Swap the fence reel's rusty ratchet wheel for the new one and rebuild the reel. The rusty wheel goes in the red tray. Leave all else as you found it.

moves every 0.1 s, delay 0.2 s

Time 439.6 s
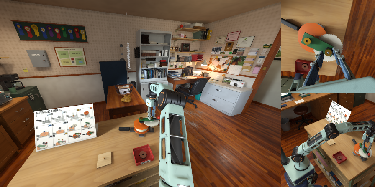C523 R524629425500600500568500573038e531545338

R500500500500451501500
R500500500500452501500
R500500500500451500500
R500500500500451500500
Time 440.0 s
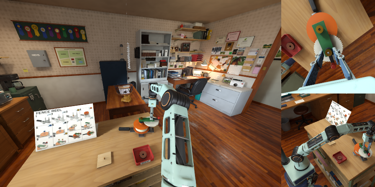C523 R524629425500600500493500600038e536547338

R500500500500452500500
R500500500500452500500e510506502
R500500500500451500500
R501500501500452500500
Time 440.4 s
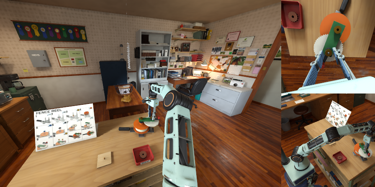C523 R524629425500600500428500569038e540548339

R500500500500451500500
R500501500500451500500
R500501500500451500500e509507502
R500500500500452500500e509508502
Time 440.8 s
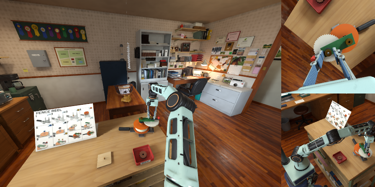C523 R525629425500600500400500503038e543550339

R500500500500451500500e507507502
R500500500500455500500e506505502
R500500500500472500500e504503501
R500500500500489500500
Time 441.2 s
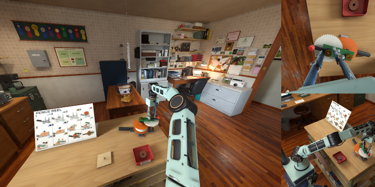C523 R524629425500600500418500443038e546553340

hold
hold
R500500500500501500475
hold
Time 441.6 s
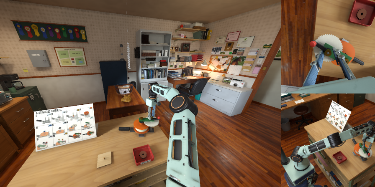C523 R524629425500600500429500430038e547554340

hold
hold
hold
hold
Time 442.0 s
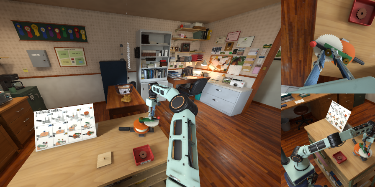C523 R524629425500600500428500430025e547554340

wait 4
R499500499
hold
hold
R499500499500521500500
R499500499500542500500
R498500499500551500500
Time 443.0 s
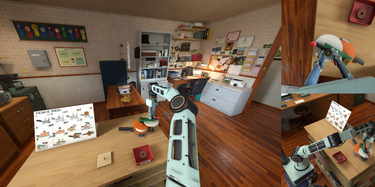C523 R524629425500600500426500433025e546553340

R498500499500552500500e493495499
R498500499499552500500e493497500
R498500499500552500500e492496500
R498500500500552500500e491495499
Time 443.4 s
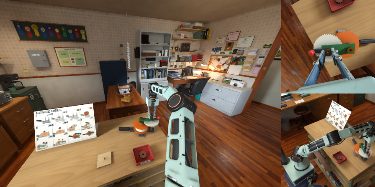C523 R524629425500600500400500492025e543551339

R498500500500551500500e491495500
R498500500500552500500
R498500500500548500500
R498500500500531500500
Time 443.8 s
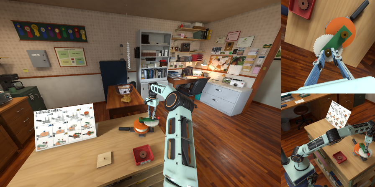C523 R524629425500600500429500570025e539548339

hold
hold
hold
R500500501500519500500
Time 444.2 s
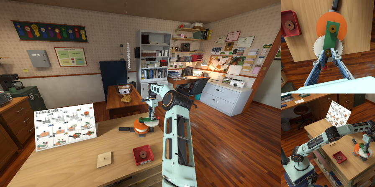C523 R524629425500600500459500591024e537548339

R500500501500535500500
R500500501500527500500
R500500500500511500500
hold
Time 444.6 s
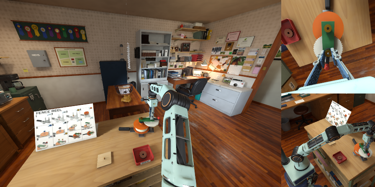C523 R524629425500600500483500599024e536547339

hold
R500499500500520500500e500500500
R500499500500536500500
R500499500500528500500
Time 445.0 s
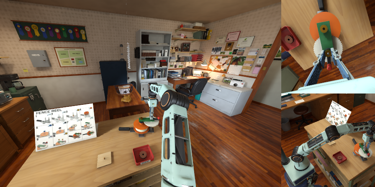C523 R524629425500600500495500600024e535547339

hold
hold
hold
hold
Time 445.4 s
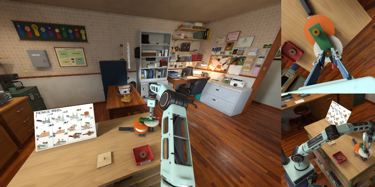C523 R524629425500600500526500597025e534547339

R500499499500516500500
R500499499500528500500
R500500499500522500500
hold
hold
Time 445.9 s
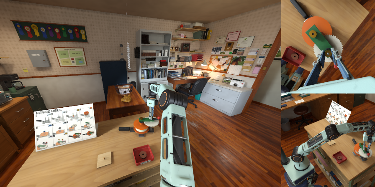C523 R524629425500600500545500589026e533546339

hold
R499499499
hold
R499498499
hold
R499497499
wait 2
R499499499
R500500498500500500516
hold
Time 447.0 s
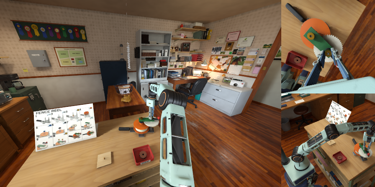C523 R524629425500600500551500586025e533546338

hold
hold
hold
hold
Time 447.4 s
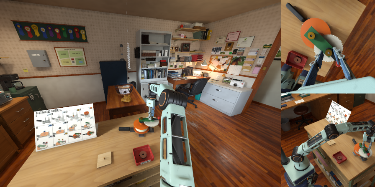C523 R524629425500600500551500586041e533546338

R499489501500500500504
R499476500500500500523
R500463495
R501455489500500500536
R502455481e503479481
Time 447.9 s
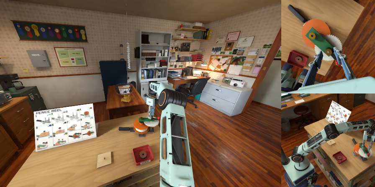C523 R524624425500600500551500586051e532545338

R501460472499500500539
R499467464
R496473460500500500534
R495479461
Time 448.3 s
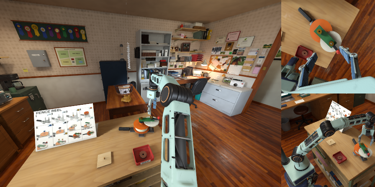C523 R524605417500600500551500586096e532535329

R494485465499500500516
R496492472
R498497480
R500499490
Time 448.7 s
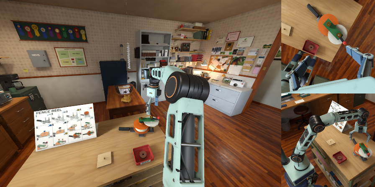C523 R522596401500600501551499586135e531522313

hold
hold
hold
hold
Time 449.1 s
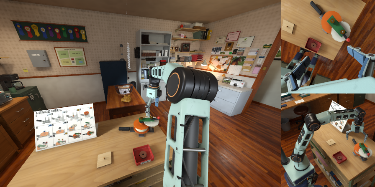C523 R522595395500600500551500586138e531519308

hold
hold
hold
hold
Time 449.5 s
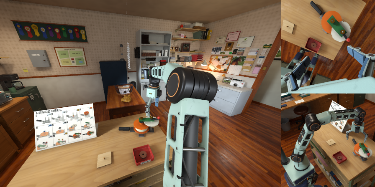C523 R522595395500600500551500586138e531519308

hold
hold
hold
hold
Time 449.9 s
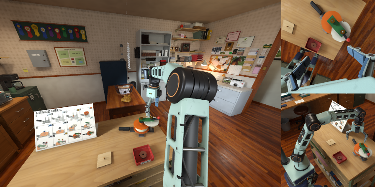C523 R522595395500600500551500586138e531519308

done
